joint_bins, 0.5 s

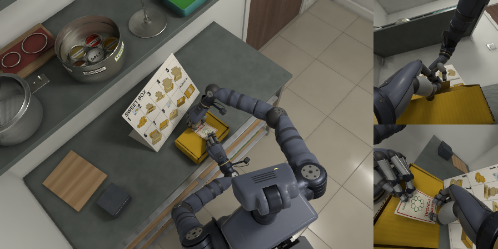R joints 70 19 -73 55 103 -72 -69, 614 -59 912, 0 0 -100, -11 99 0, 26, tips 15 26 125, 21 67 125, 4 67 125, -13 68 121, -27 70 109. L joints 35 4 -91 78 -76 -89 122, 528 -86 919, 96 -15 -24, -27 -24 -93, 0, tips 15 -40 124, 23 -50 125, 6 -51 125, -10 -43 56, -22 -42 51. Torso joints 725. Base. Camera -70 241 2392, 43 -15 -89, -48 -87 -9

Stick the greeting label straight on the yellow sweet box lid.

126 126 128 123 127 129 124 70 128 128 128 128 128 128 128 128 128 128 128 128 128 128 128 128 128 128 127 128 128 128 0 128 128 128 128 128 128 128 128 128 128 128 128 128 128 128 128 128 128 128
